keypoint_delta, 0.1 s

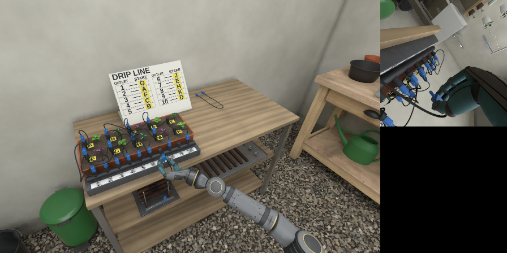R -98 580 516, -52 -17 84, -85 0 -52, 8, tips 12 27 105, 17 47 105, 3 48 105. Base. Camera 1544, 0 63 78, 100 0 0

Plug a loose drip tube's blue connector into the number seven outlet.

R500500500493500496507500504t501517494i500489496m500495497 B500500500
